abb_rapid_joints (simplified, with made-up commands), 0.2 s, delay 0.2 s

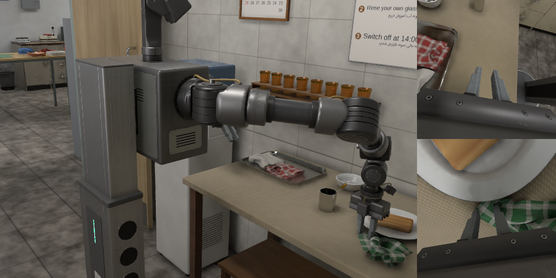R joints 90 57 -123 80 -57 5 115, 496 -531 15, 1 0 -100, -1 -100 0, 28. L joints 76 41 -81 113 -52 6 70, 477 74 179, -1 -71 -71, -100 1 0, 21. Torso joints 706. Base. Camera -636 -1086 689, 61 73 -31, 77 -64 2
T_ROB_R: MoveAbsJ [89.8,57.2,-123.4,79.9,-56.6,5.1,115.0], v10, fine, tool0;
T_ROB_R: g_MoveTo 27.6;
T_ROB_L: MoveAbsJ [76.2,40.8,-81.2,113.4,-51.5,5.7,69.8], v10, fine, tool0;
T_ROB_L: g_MoveTo 20.8;
Set_torso [706.5];
Set_base [0.0,0.0,0.0];

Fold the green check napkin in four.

T_ROB_R: MoveAbsJ [89.3,56.9,-123.5,78.3,-56.4,6.2,114.0], v40, fine, tool0;
T_ROB_R: g_MoveTo 17.5;
T_ROB_L: MoveAbsJ [76.2,40.7,-81.3,113.3,-51.5,5.7,69.8], v10, fine, tool0;
